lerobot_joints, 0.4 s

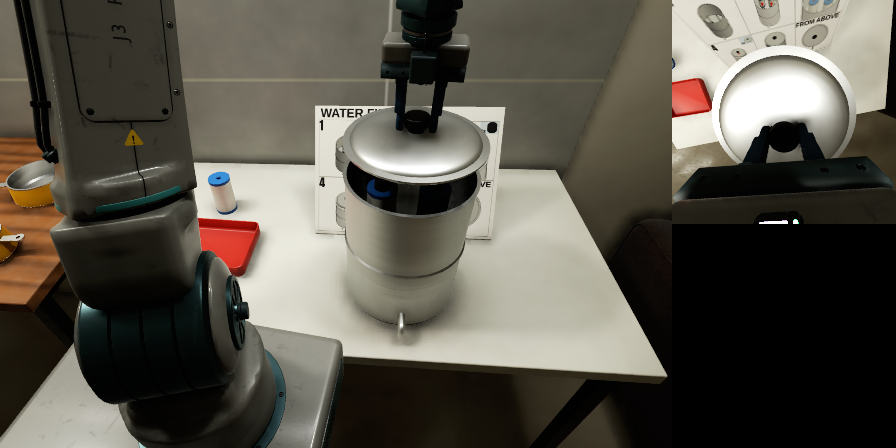R joints -22 21 -58 108 20 62 -44, 460 -187 381, 0 0 -100, 0 -100 0, 39. Torso joints 578. Base. Camera -96 -194 679, 71 18 -68, 21 -98 -4
{"j1.pos": -22.3, "j2.pos": 21.0, "j3.pos": -58.3, "j4.pos": 107.7, "j5.pos": 20.2, "j6.pos": 62.4, "j7.pos": -43.8, "grip.pos": 35, "t1.pos": 577.6, "forward.pos": 0.0, "left.pos": 0.0, "turn_left.pos": 0.0}

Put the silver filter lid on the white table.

{"j1.pos": -20.4, "j2.pos": 21.6, "j3.pos": -57.9, "j4.pos": 106.8, "j5.pos": 20.6, "j6.pos": 62.9, "j7.pos": -45.2, "grip.pos": 28, "t1.pos": 577.6, "forward.pos": 0.1, "left.pos": 0.0, "turn_left.pos": 0.0}
